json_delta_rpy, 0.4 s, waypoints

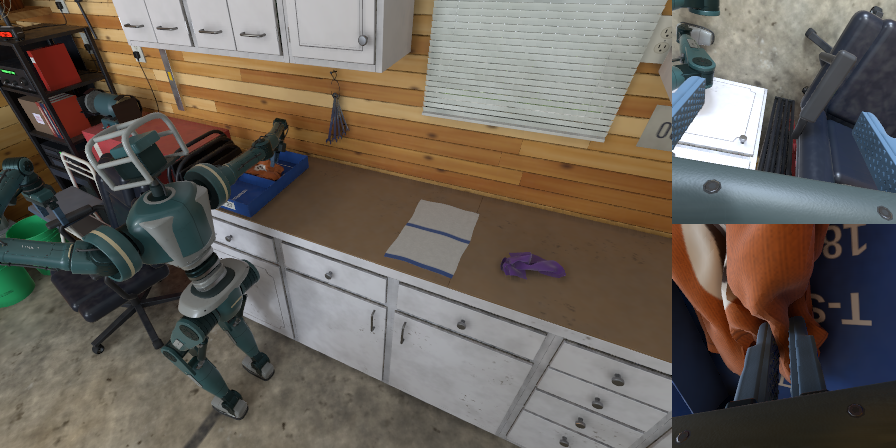R 138 -719 42, 1 49 -87, 0 -87 -49, 9. L 422 177 235, 0 -2 -100, 100 1 0, 110. Base. Camera -988 588 984, 39 -67 -63, -88 -47 -5

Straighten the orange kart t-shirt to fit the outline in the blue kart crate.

{"right": {"position": {"x": -0.2, "y": -11.2, "z": -7.9}, "rotation": {"roll": -3.4, "pitch": 0.0, "yaw": 0.0}, "grip": 0.05}, "left": {"position": {"x": -0.1, "y": 0.0, "z": 0.0}}, "base": {"forward": 0.0, "left": 0.1, "turn_left": 0.0}}
